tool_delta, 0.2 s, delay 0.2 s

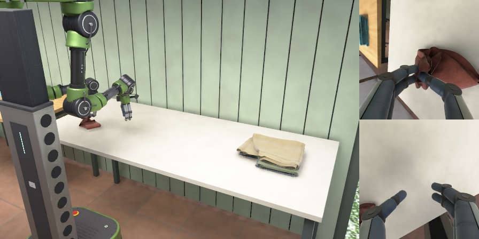R -332 720 1756, 0 100 0, 46 0 -89, 50, tips 0 -34 146, 12 33 147, -12 33 147. L -618 777 1932, -53 79 31, 73 61 -30, 0, tips 0 5 141, 12 -8 145, -12 -9 145. Base. Camera 856, -1 39 92, 100 2 0

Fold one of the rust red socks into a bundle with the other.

R500500500500500500501t500501500i500500500m500500500 L498524496506501503500t500485492i500515493m500515493 B500500500
